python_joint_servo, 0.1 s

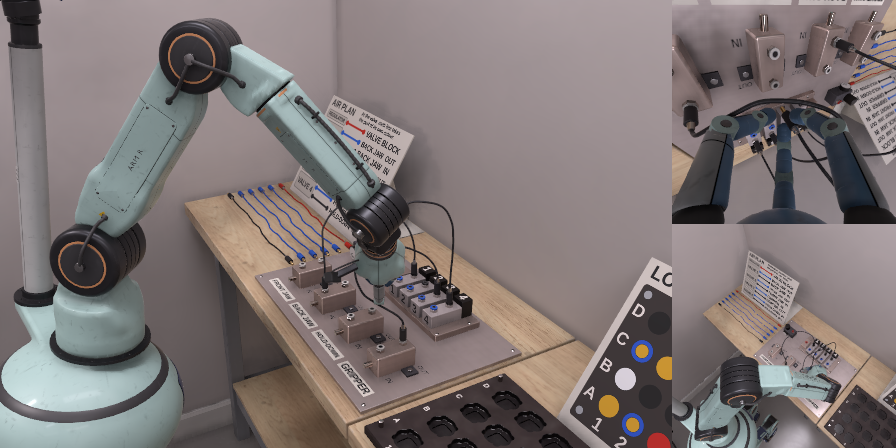R joints 45 20 112 52 57 -128, 401 -209 120, 38 42 -82, 55 61 57, 16, tips 0 -19 147, 14 8 149, -10 6 151. Torso joints 255. Camera -279 -1015 755, 53 73 -44, 81 -59 -2
arm.servo_j([0.781, 0.350, 1.951, 0.902, 0.988, -2.236])
arm.gripper.move(0.016)
arm.move_thumb(0.000, -0.019, 0.147)
arm.move_index(0.014, 0.008, 0.149)
arm.move_middle(-0.010, 0.006, 0.151)
torso.move(0.255)

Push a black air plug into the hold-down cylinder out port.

arm.servo_j([0.769, 0.343, 2.029, 0.981, 0.907, -2.318])
arm.gripper.move(0.001)
arm.move_thumb(0.000, -0.020, 0.147)
arm.move_index(0.010, 0.007, 0.148)
arm.move_middle(-0.006, 0.006, 0.150)
